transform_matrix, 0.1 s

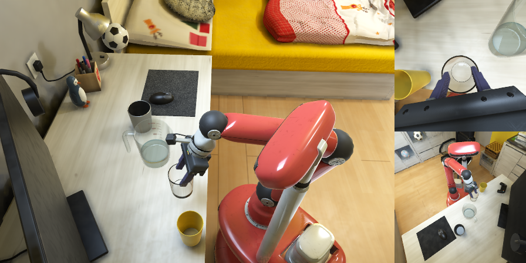R 223 300 107, 21 36 -91, 88 -48 1, 51. Camera -177 589 877, 49 -43 -76, -67 -74 -1
matrix: 0.437 0.875 0.207 0.223 0.796 -0.484 0.364 0.300 0.418 0.006 -0.908 0.107; gripper: 0.051

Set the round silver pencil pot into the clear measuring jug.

matrix: 0.437 0.875 0.208 0.223 0.794 -0.484 0.367 0.300 0.421 0.005 -0.907 0.122; gripper: 0.062
